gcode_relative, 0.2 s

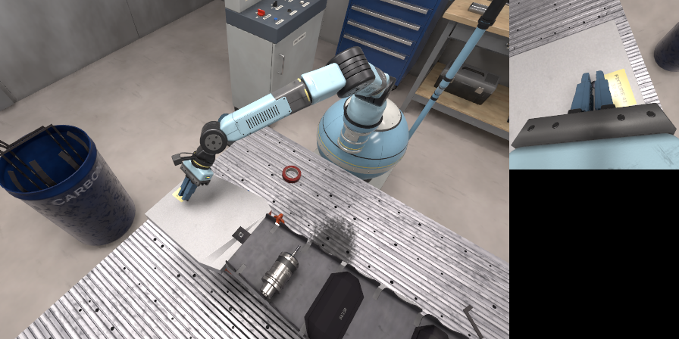R 1074 -250 44, 64 -10 -76, -15 -99 0, 10. Camera 1296 219 836, -46 -36 -81, -62 78 0

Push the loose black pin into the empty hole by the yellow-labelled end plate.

G91 G1 X-0.4 Y8.1 Z16.1 A0.0 B0.0 C0.0 S0.0
